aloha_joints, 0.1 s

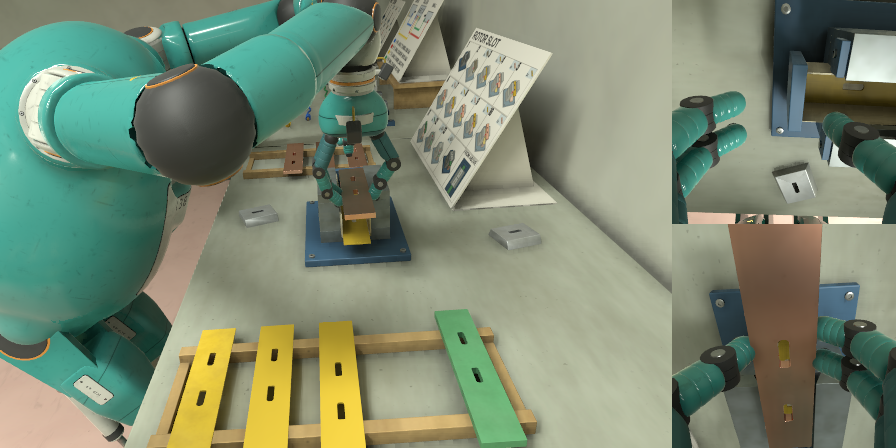R joints 92 86 -48 121 -74 95 67, 422 -246 116, 1 9 -100, -99 11 0, 34, tips 0 -26 144, 12 25 146, -12 25 146. L joints 120 36 -68 95 -80 97 -10, 446 -35 127, 1 0 -100, -11 -99 0, 49, tips 0 34 145, 12 -32 147, -12 -32 147. Torso joints 402. Base. Camera 305 -941 401, 11 90 -43, 99 -15 -5
[2.094, 0.625, -1.184, 1.657, -1.400, 1.701, -0.166, 0.39, 0.000, 0.034, 0.145, 0.012, -0.032, 0.147, -0.012, -0.032, 0.147, 1.607, 1.495, -0.833, 2.120, -1.298, 1.651, 1.174, 0.27, 0.000, -0.026, 0.144, 0.012, 0.025, 0.146, -0.012, 0.025, 0.146, 0.402, 0.000, 0.000, 0.000]

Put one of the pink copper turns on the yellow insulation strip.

[2.085, 0.624, -1.190, 1.663, -1.410, 1.692, -0.165, 0.39, 0.000, 0.034, 0.145, 0.012, -0.032, 0.147, -0.012, -0.032, 0.147, 1.592, 1.502, -0.830, 2.123, -1.299, 1.632, 1.166, 0.15, 0.000, 0.001, 0.134, 0.012, 0.004, 0.139, -0.012, 0.005, 0.139, 0.402, 0.000, 0.000, 0.000]
